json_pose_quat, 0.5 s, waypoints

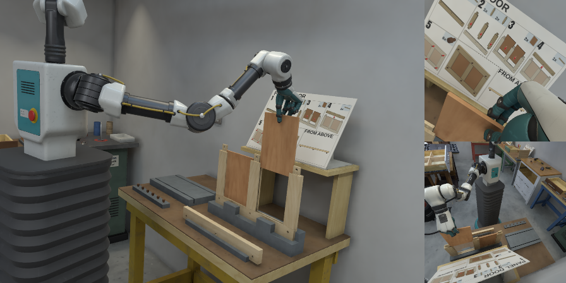R 536 -574 465, 3 13 -99, 98 -21 0, 2, tips 16 37 124, 25 54 126, 6 53 124, -10 42 56, -22 42 51. Base. Camera -659 -1119 607, 80 57 -19, 59 -80 8
{"arm": {"position": [0.536, -0.574, 0.465], "rotation": [0.039, -0.777, -0.626, -0.052], "gripper": 0.002, "thumb": [0.016, 0.037, 0.124], "index": [0.025, 0.054, 0.126], "middle": [0.006, 0.053, 0.124], "ring": [-0.010, 0.042, 0.056], "little": [-0.022, 0.042, 0.051]}, "base": [0.000, 0.000, 0.000]}

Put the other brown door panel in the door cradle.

{"arm": {"position": [0.534, -0.574, 0.325], "rotation": [0.041, -0.778, -0.626, -0.046], "gripper": 0.000, "thumb": [0.018, 0.047, 0.121], "index": [0.023, 0.050, 0.124], "middle": [0.006, 0.049, 0.122], "ring": [-0.011, 0.042, 0.056], "little": [-0.021, 0.041, 0.052]}}
